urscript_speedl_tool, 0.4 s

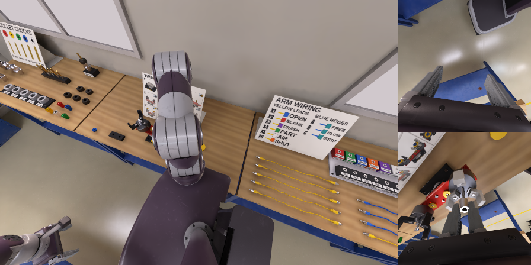R -146 670 411, -27 94 -22, 64 0 -77, 19. L -496 686 -87, 0 100 0, 60 0 -80, 89. Base. Head -69 61. Camera 868, 0 87 49, 100 0 0

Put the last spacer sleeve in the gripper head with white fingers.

speedl(in_tool([0.005, 0.000, 0.017, 0.00, 0.00, 0.00]), a=5) # right
rq_move(255) # right
speedl(in_tool([0.000, 0.000, 0.000, 0.00, 0.00, 0.00]), a=5) # left
rq_move(13) # left
set_base([0.000, 0.000, 0.000])
set_head([0.00, 0.00])
